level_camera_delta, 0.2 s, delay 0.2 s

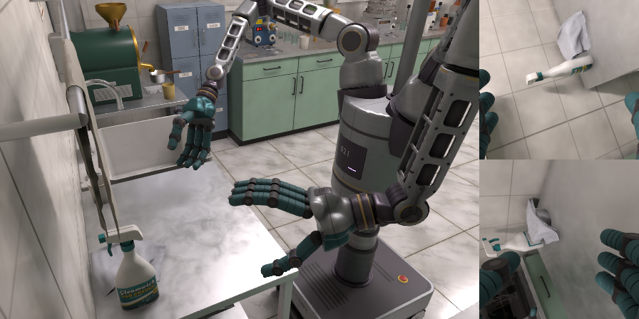R -217 634 1095, -34 58 -74, 24 82 52, 119, tips 0 -75 232, 37 73 235, 0 72 234, -37 73 234. L 40 594 633, -94 34 10, 31 93 -21, 202, tips 0 117 232, 37 -114 235, 0 -114 235, -37 -114 235. Camera 1695, 0 52 86, 100 0 0

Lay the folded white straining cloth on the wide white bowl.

done
